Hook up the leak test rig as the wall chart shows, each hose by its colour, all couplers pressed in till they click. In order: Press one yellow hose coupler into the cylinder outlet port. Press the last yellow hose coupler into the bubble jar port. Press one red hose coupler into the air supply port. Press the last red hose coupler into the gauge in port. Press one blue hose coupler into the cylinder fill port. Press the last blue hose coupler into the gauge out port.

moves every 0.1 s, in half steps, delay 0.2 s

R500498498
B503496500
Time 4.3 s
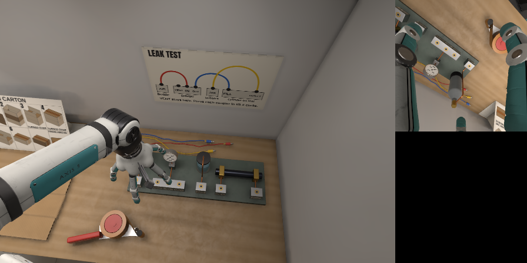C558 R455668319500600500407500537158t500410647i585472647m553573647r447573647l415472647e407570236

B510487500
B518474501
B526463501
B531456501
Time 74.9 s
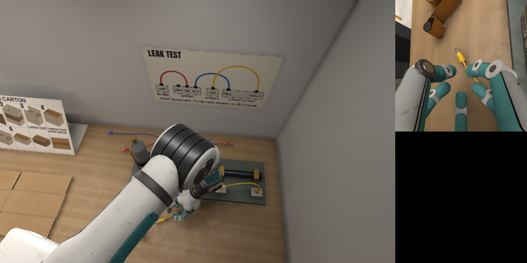C558 R472745306442578476572563529034t500475647i524492646m515520646r485520647l476492647e491597297

R483520491
hold
hold
hold
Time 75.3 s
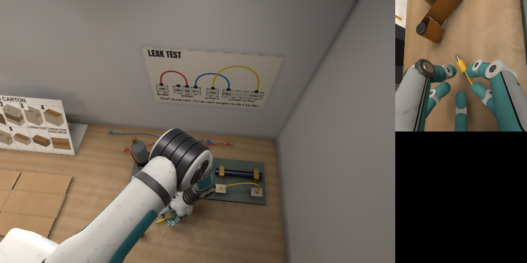C558 R467752304442578476572563529034t500475647i524492646m515520646r485520647l476492647e489605299

hold
hold
R503500496
hold
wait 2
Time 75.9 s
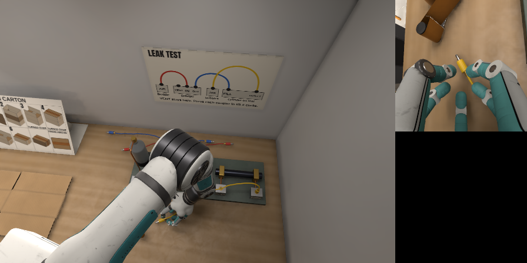C558 R467753303442578476572563529034t500475647i524492646m515520646r485520647l476492647e489605299

R498502498
R494508497502502500500
R489514496
R487518493500502500500
R485520493500502500500
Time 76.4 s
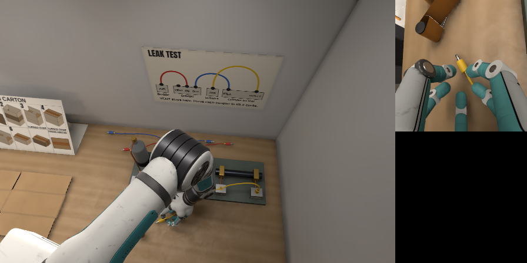C558 R467753303442578477572563529034t500475647i524492646m515520646r485520647l476492647e489606299

R485520493
R485520493500502500500
R485518493
R487514493
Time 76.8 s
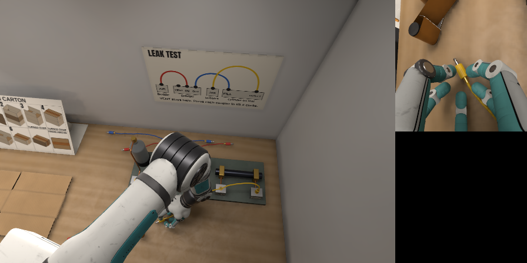C558 R463758302441578477572563528034t500475647i524492646m515520646r485520647l476492647e488610300

R491508494
R495504495
Rm500501501
hold
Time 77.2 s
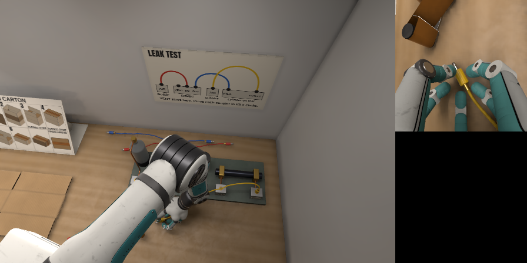C558 R461761301441578478573563528032t500475647i524492646m514519646r486519646l476492647e487612300

hold
Rt500504500i497501500m499500501r501499501l504501500
R496502497t500502499i497501499m499499500r501500500l503501499
R496504497t500506498i493502497m496495498r504495498l508503497
Rt500508496i488504495m493491495r507492495l512504494
